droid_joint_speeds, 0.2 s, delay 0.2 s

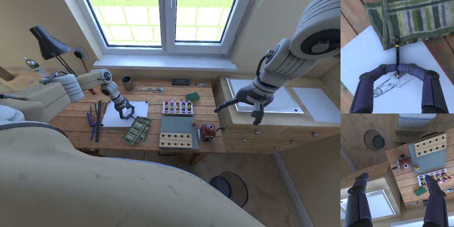R joints 109 11 -101 93 -82 18 81, 390 -123 298, 0 0 -100, 0 100 0, 126, tips 0 -74 146, 0 74 147. L joints 50 45 -68 41 -70 5 66, 355 429 8, -6 -30 -95, -98 21 0, 0, tips 0 9 130, 0 -6 131. Torso joints 570. Base. Camera 83 28 676, 50 20 -84, 37 -93 0

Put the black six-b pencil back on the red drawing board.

[0.00, 0.00, 0.00, 0.00, 0.00, 0.00, 0.00, 0.00, 0.000, 0.000, 0.000, 0.000, 0.000, 0.000, 0.01, -0.03, -0.02, -0.05, 0.01, 0.01, -0.02, 1.00, 0.000, 0.000, 0.000, 0.000, 0.000, 0.000, 0.000, 0.000, 0.000, 0.00]
